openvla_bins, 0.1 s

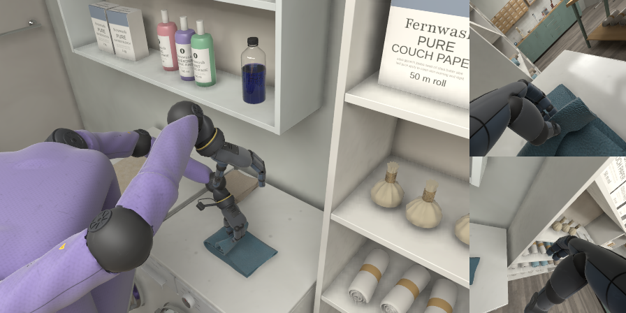R 9 54 891, 5 82 57, 100 -7 1, 83, tips 17 -11 104, 26 92 107, 7 92 107. L 1 276 1347, 6 83 55, -69 -37 63, 5, tips 17 -20 106, 26 -40 106, 7 -41 106. Camera 1062, -5 -82 -57

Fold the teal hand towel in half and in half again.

128 128 128 128 128 128 255 128 128 128 128 128 128 128 128 128 131 134 128 128 128 128 0 128 128 128 128 128 128 128 128 128
